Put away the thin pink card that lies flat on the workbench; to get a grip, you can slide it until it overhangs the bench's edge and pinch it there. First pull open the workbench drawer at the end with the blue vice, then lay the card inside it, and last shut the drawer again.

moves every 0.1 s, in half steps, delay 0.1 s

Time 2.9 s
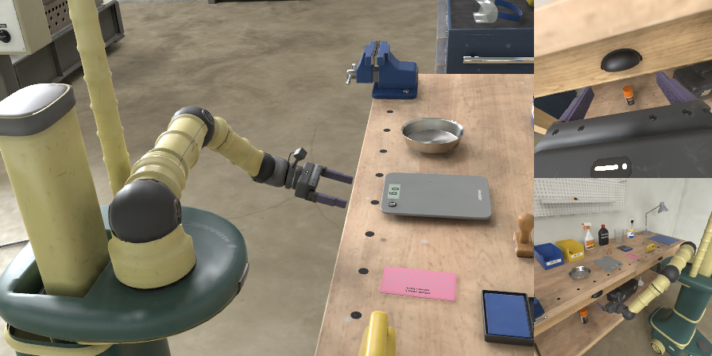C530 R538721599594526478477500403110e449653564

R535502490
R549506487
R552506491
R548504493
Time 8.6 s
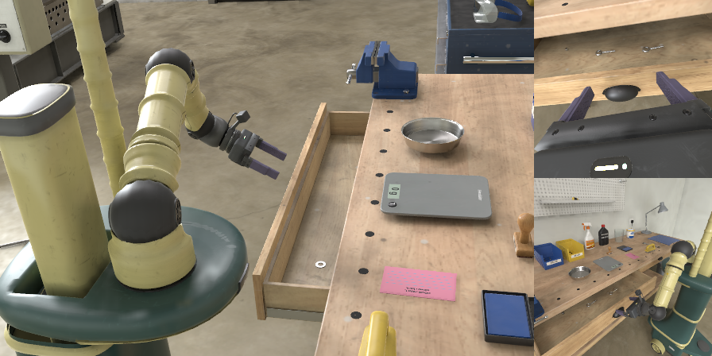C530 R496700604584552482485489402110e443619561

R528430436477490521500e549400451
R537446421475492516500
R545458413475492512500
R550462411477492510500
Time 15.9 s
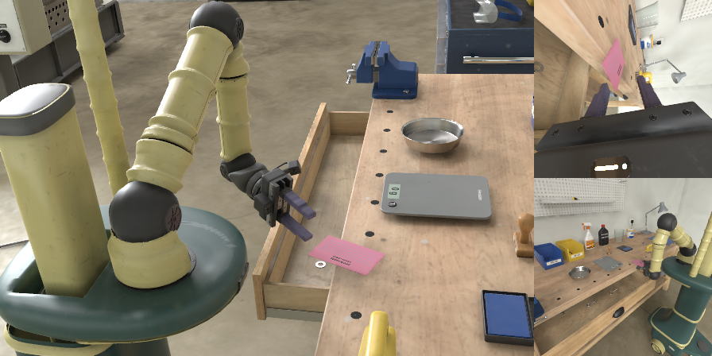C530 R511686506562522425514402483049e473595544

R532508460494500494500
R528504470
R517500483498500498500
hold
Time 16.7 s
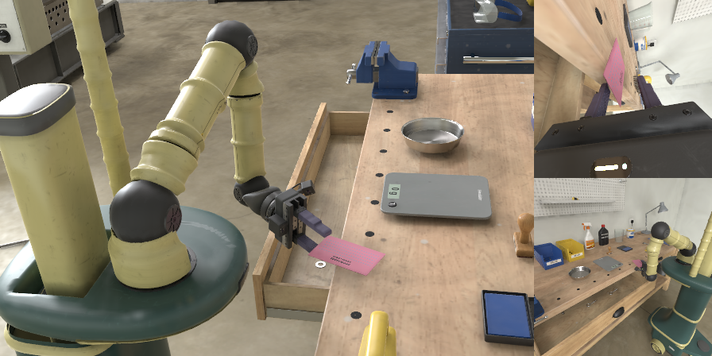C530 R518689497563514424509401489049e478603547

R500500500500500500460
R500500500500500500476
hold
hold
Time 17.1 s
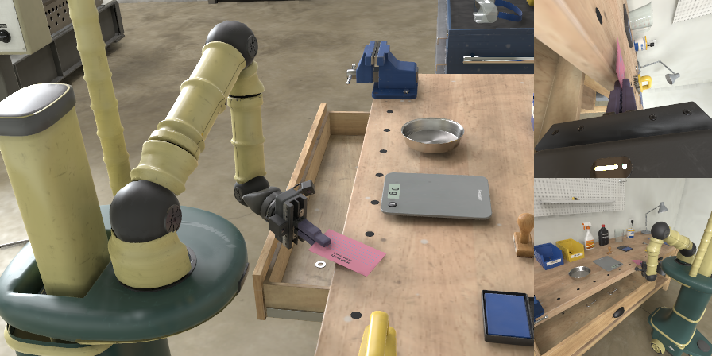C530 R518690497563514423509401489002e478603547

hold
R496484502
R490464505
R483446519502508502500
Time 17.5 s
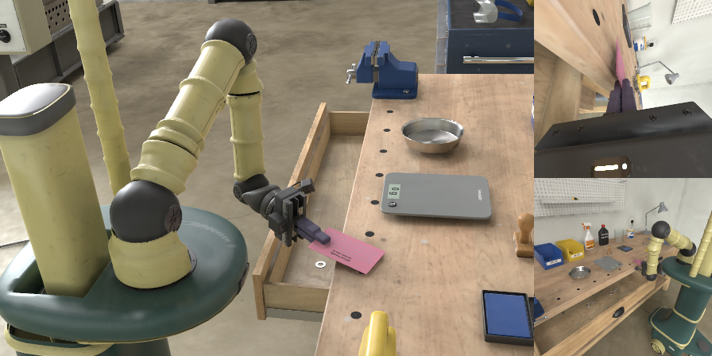C530 R517687498563514424509401489001e477602547

R478438537504518502500
R478442558506526504500
R478450570506532504500
R483462573506536504500
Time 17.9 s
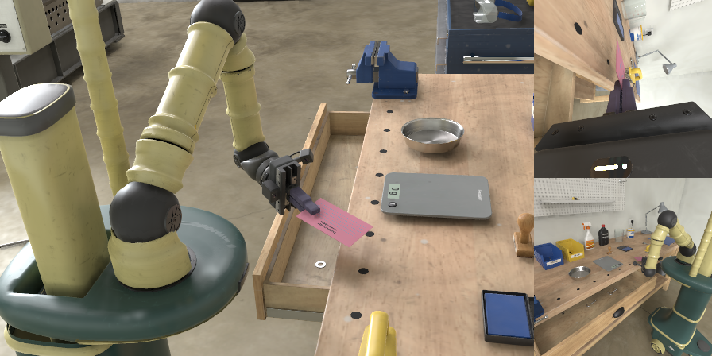C530 R513675507551518416509402484001e473589540

R489474573508536503500
R495486574512534503500
R501498574514532501500
R505508574516532501500e531536512
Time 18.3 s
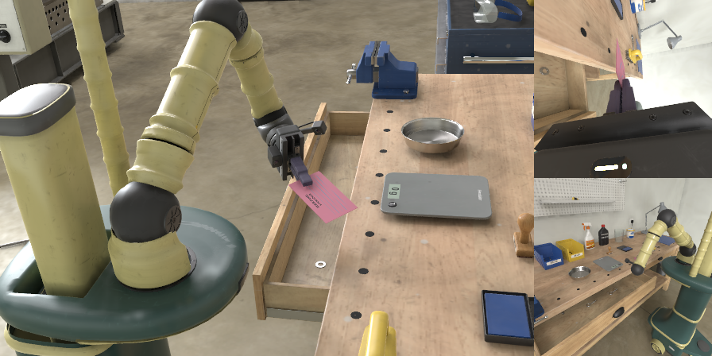C530 R511670524527527408507404474001e475588538

R509516576516532501500e535544514
R511520575516532501500
R509520578518532501500
R509524580518530501500
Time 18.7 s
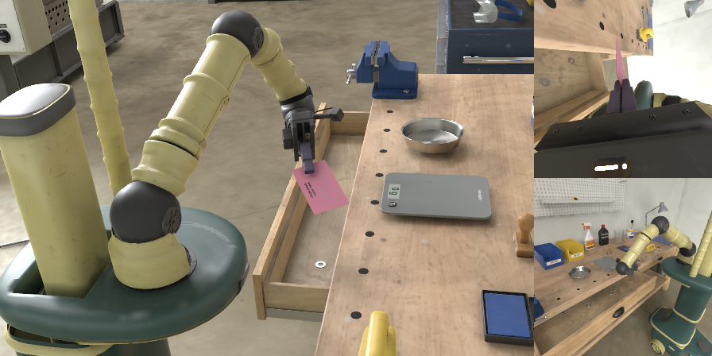C530 R512673540504539408500408461001e481597542

R509534580520530501500
R511552575522526501500
R512570569524520498500
R514584555522514497500
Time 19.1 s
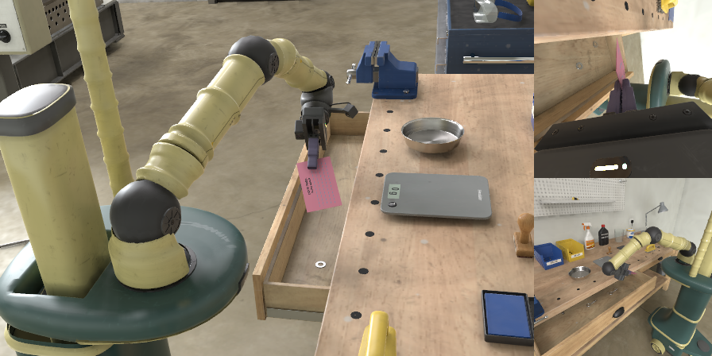C530 R514681557486553416491415448001e487611546

R513590541520508497500
R510588529518504495500
R505580522514502495500
R501570514510502497500
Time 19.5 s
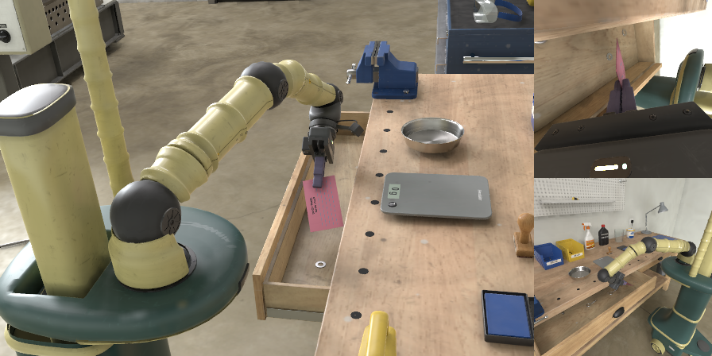C530 R517699566483564425486423437001e491626549

R501560508
R500548502
R500538500
R498522500502500500500
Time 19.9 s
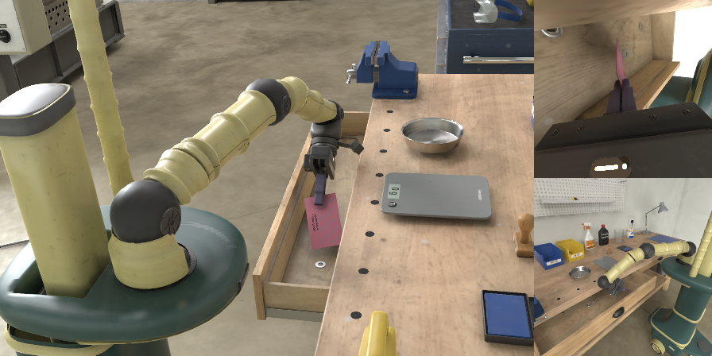C530 R517711568482567427485425435001e492635550

hold
hold
hold
R500500500500500500540
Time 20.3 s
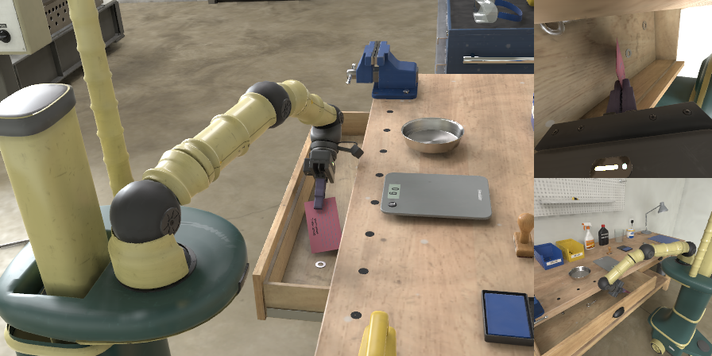C530 R517713568483567428485426434001e492637550

R500500500500500500540
R500500498500500500540
R500500498500500500540
R500498500500500500540
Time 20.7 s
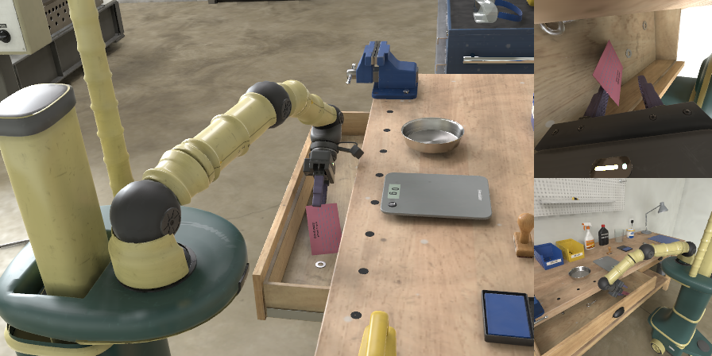C530 R517714568483567428485426434062e492637550

R500498500500500500538
hold
R500500500
hold
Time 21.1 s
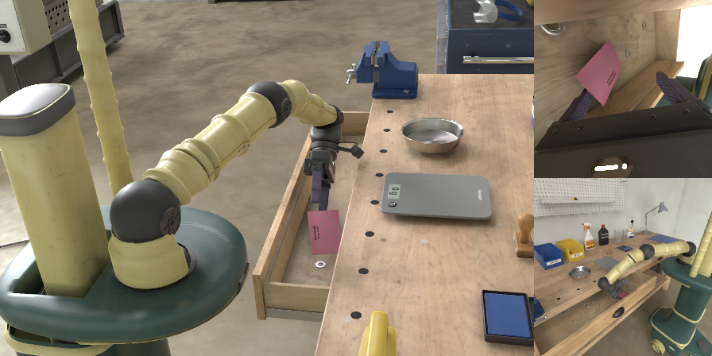C530 R517713568483567428485426434110e492636550

R503506514
R506514532
R506502538504498496500
R508478534507496492500
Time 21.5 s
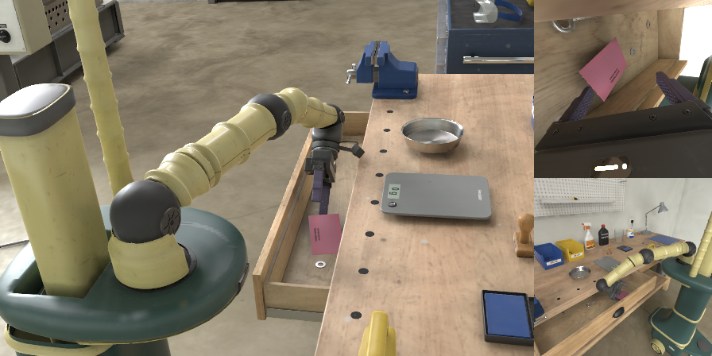C530 R518715572483567428485426434110e492644551

R505448520513496487500
R500434506515496487500
R496424498517494485500
R488428505519492481500
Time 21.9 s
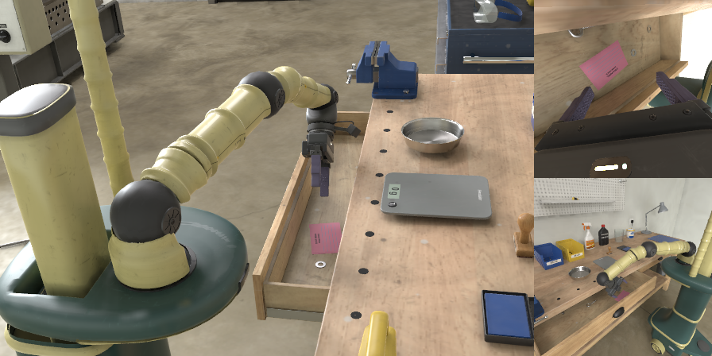C530 R519706576490574434482433428110e489631551

R481436515523492479500e464384476
R474458530525492476500
R468480540525492476500
R463496548524492474500
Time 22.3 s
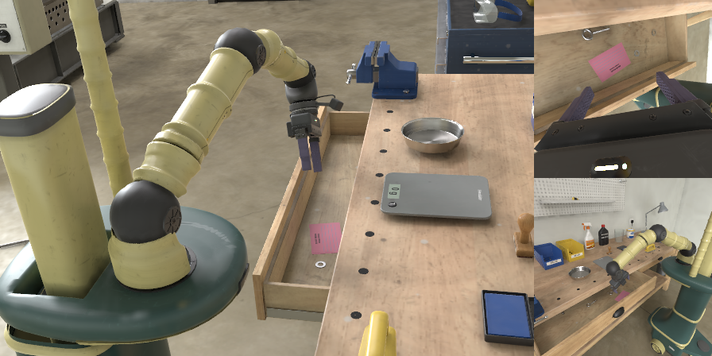C530 R515693579507584447477449417110e481607547

R461502551524492474500
R459504551525492476500
R459502553525492476500
R459500553524492474500
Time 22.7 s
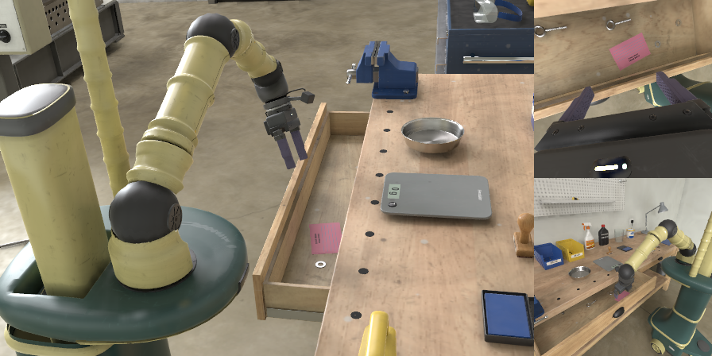C530 R506693591528590466474473407110e469599548

R457504551522492475500
R461512551522492473500
R469524548518492473500
R482550535510494473500
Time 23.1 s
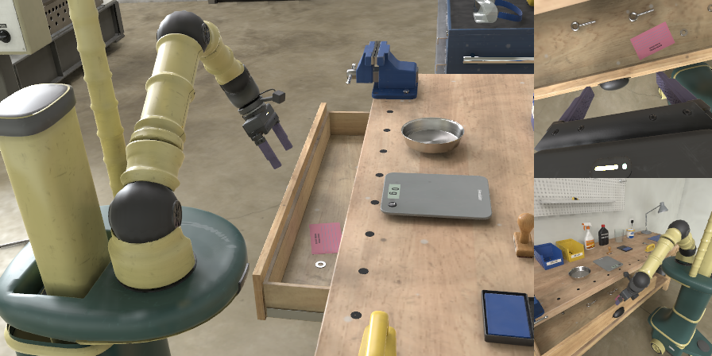C530 R497695602547586483477494403110e454597551

R495572522504498474500
R505576514500498476500
R508568507497498480500
R508560505497500484500
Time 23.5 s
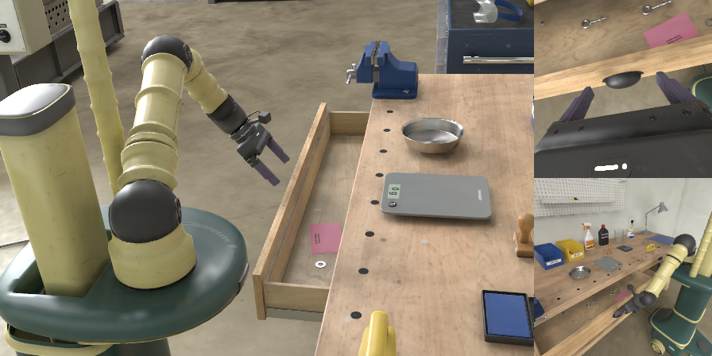C530 R496709607563577486478500402110e443611558

R506550506497500488500
R504528504497500492500
R502508500
hold
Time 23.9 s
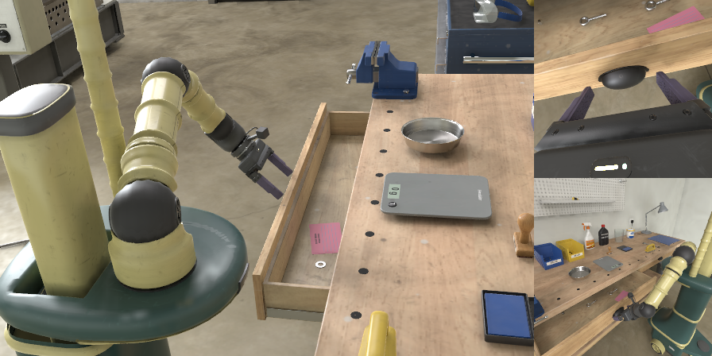C530 R498718608568571484478500402110e440624562

hold
R508500497
R518500495
R522498495
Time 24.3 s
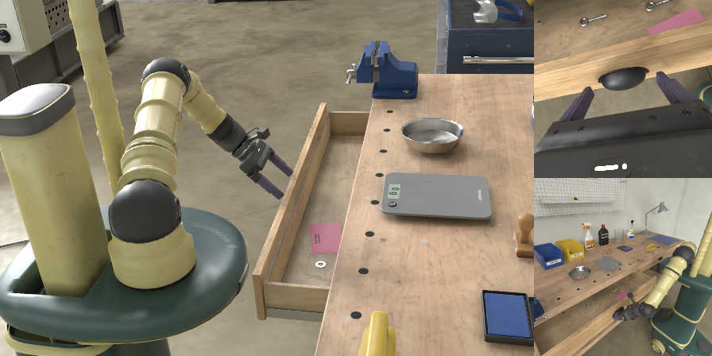C530 R499718608569571484478500402110e440624562

R524498496
R534500494500500494500
R546504491497500486500
R571506483495500480500e514532507
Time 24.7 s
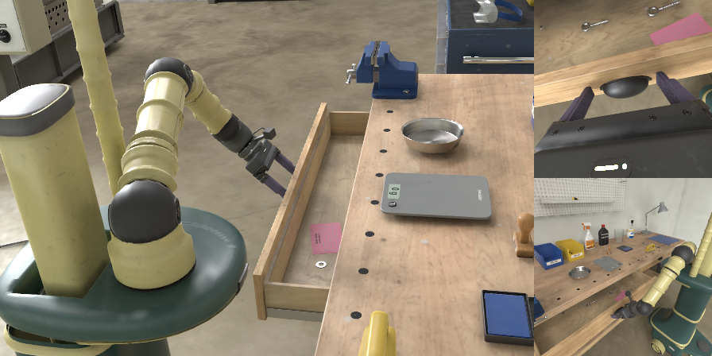C530 R502718607569571485478501402110e442624562

R593510478494500476500e523542509
R605512475492500472500
R609512473492500470500
R607508473494500472500
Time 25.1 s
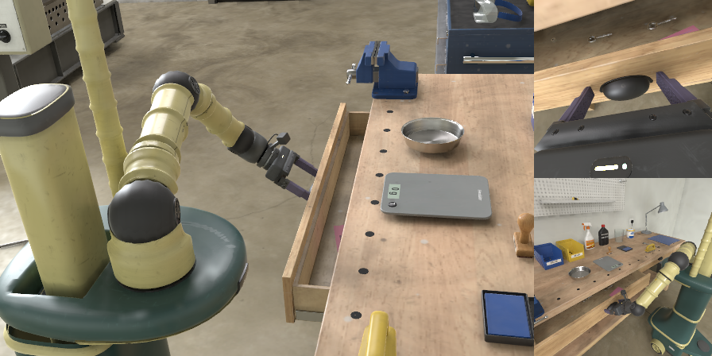C530 R520719603582555482478500402110e444632564

R605506473494500476500
R597504476495500480500
R589504476495500482500
R579504479497500486500
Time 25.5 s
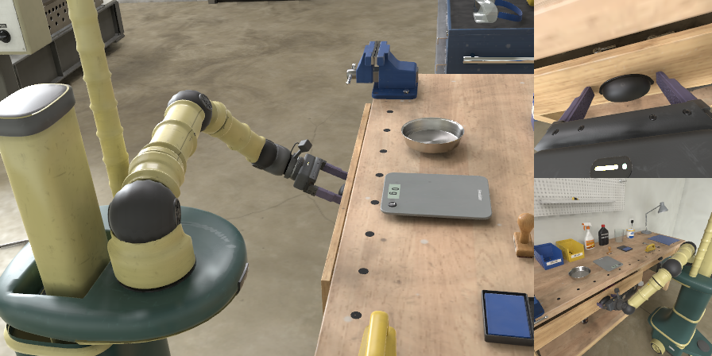C530 R539719599590539480478500402110e449644564

R573504481497500488500
R565504482497500490500
R559504484497500492500
R549506487498500494500
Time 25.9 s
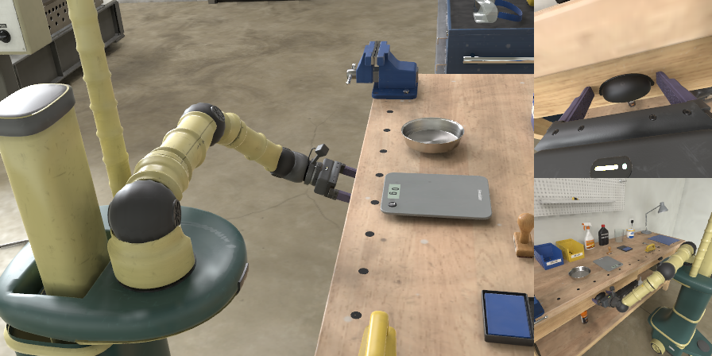C530 R550720597593532480478500402110e456651564

R543506489498500494500
R535506490500500496500
R529506488500500498500
R521506491
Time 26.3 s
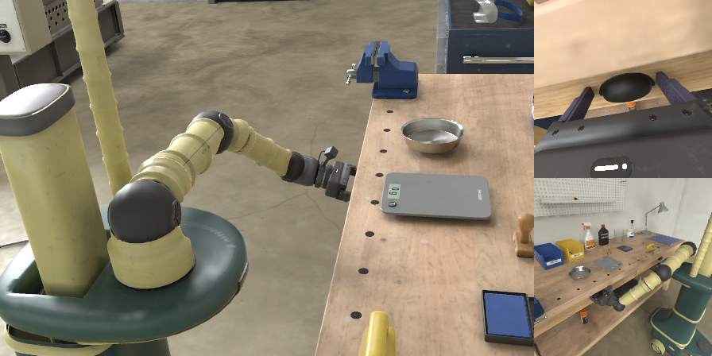C530 R558720595594527479478500402110e460656563

hold
hold
R484500499500500504500
R456496507502500506500
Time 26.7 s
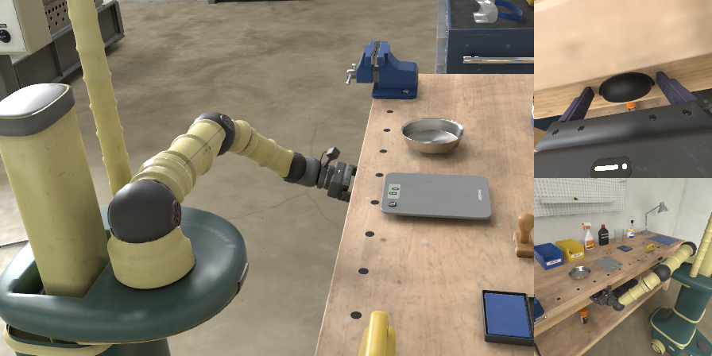C530 R558720595594526479478500402110e461657562

R431490514502500506500
R423488515500500506500e456460507
R429488515501500508500e462462506
R437490514
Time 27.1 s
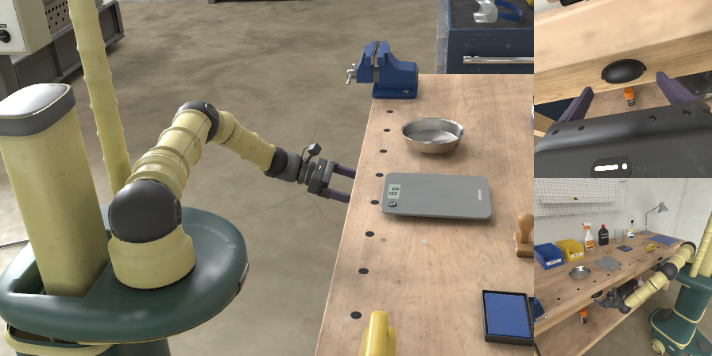C530 R544718598593531480479500402110e452650564

R445492512502502506500
R454492509
R472496506500500502500
hold
